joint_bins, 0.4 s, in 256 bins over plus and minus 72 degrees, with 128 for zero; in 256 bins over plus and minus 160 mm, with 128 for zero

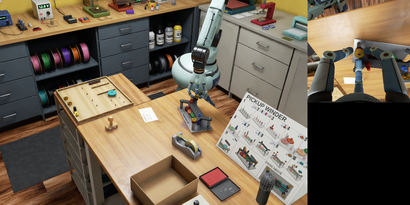R joints 80 23 120 16 37 -23, 53 -411 890, 0 1 -100, 35 -94 -1, 31, tips 0 -24 147, 21 11 147, -20 12 147. Torso joints 233. Base. Camera 539 -1807 1824, -40 73 -56, 88 48 1

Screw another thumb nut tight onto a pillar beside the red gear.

128 128 128 128 129 50 56 128 128 128 128 128 128 128 128 128 128 128 128 128
